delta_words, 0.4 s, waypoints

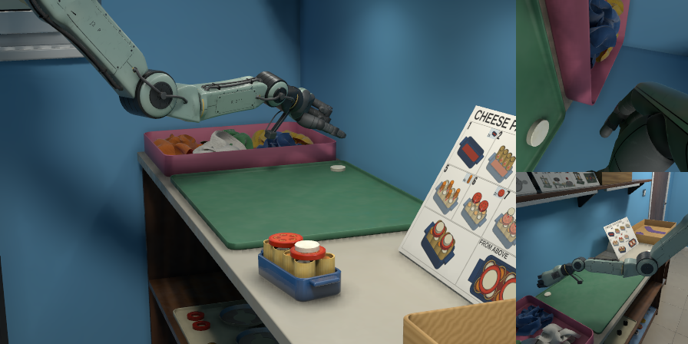R 193 391 2124, 86 50 12, -14 1 99, 33, tips 20 20 149, 20 92 150, 8 52 89, -13 49 80. Base. Camera 501, 0 23 97, 100 2 0

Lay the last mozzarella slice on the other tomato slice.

R left 2 down 83 near 2 tipaway 0 close 1t500500500i500500500m500500500r500500499
